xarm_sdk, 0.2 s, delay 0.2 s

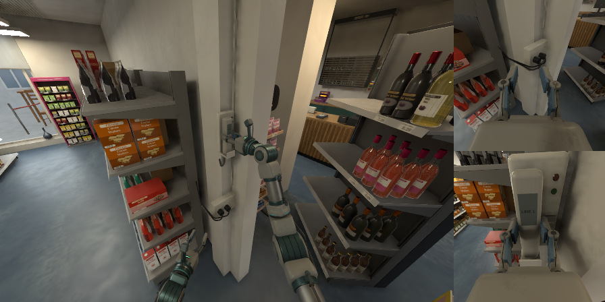R 733 -7 589, 79 61 0, 61 -79 0, 39. L 495 123 211, 97 -24 -10, -25 -97 -6, 44. Base. Head 0 28. Camera 88 1 862, 88 0 -48, 0 -100 0
right.set_servo_cartesian([733.5, -6.9, 589.0, 167.6, -89.7, 50.0])
right.set_gripper_position(348)
left.set_servo_cartesian([495.0, 122.9, 211.3, -151.0, -83.3, -43.0])
left.set_gripper_position(385)
base.move(0.0, 0.0, 0.0)
head.move(0.0, 28.5)

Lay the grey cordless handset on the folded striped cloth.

right.set_servo_cartesian([733.3, -8.3, 594.3, 174.9, -89.7, 42.8])
right.set_gripper_position(261)
base.move(0.2, -0.1, 0.0)
